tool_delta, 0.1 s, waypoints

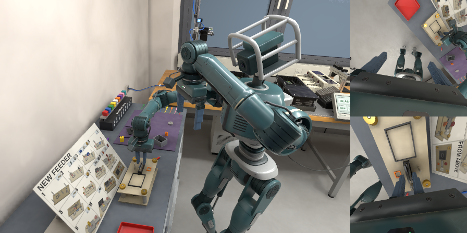R -124 708 827, 0 100 -1, -99 0 14, 20. L 61 348 633, 0 100 0, -42 0 91, 110. Base. Camera 824, 3 48 88, 100 -5 0

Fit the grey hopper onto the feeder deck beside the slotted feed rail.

R480503480500499501500 L500500500 B500500500
